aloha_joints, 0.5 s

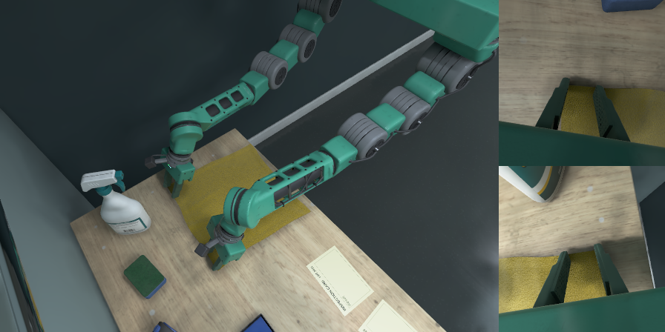R joints -13 52 19 30 148 91 165, 753 -86 892, 42 1 -91, 2 -100 0, 40. L joints -4 54 21 23 158 87 147, 773 174 891, 41 -8 -91, -19 -98 0, 40. Torso joints 215. Camera 848 433 1684, -36 -45 -82, -78 62 0
[-0.063, 0.941, 0.370, 0.396, 2.755, 1.515, 2.562, 0.38, -0.224, 0.900, 0.332, 0.529, 2.579, 1.595, 2.879, 0.39, 0.215]

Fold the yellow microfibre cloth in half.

[-0.063, 0.928, 0.367, 0.402, 2.760, 1.503, 2.566, 0.38, -0.224, 0.896, 0.328, 0.531, 2.584, 1.586, 2.884, 0.39, 0.215]
